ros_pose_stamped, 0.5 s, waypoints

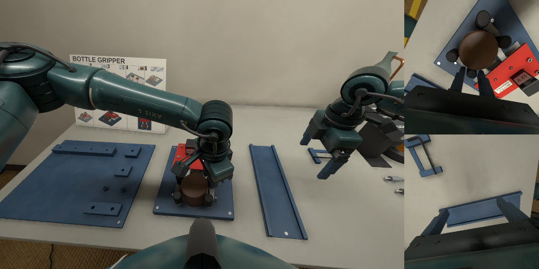R 400 -310 937, 0 0 -100, -100 9 0, 110. L 356 -23 897, 8 0 -100, 91 42 7, 29. Base. Head 0 42. Camera 113 0 1279, 74 0 -67, 0 -100 0
right_pose: {position: {x: 0.4005, y: -0.3102, z: 0.9367}, orientation: {x: 0.674, y: -0.739, z: -0.001, w: 0.001}}
right_gripper: {position: 0.1100}
left_pose: {position: {x: 0.3562, y: -0.0230, z: 0.8974}, orientation: {x: 0.539, y: 0.841, z: 0.021, w: 0.032}}
left_gripper: {position: 0.0291}
base: {forward: 0.0000, left: 0.0000, turn_left: 0.000}
head: {pan: 0.001, tilt: 0.733}

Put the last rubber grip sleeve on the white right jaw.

left_pose: {position: {x: 0.3456, y: 0.0216, z: 0.9629}, orientation: {x: 0.539, y: 0.841, z: 0.021, w: 0.032}}
left_gripper: {position: 0.0601}
head: {pan: -0.002, tilt: 0.733}
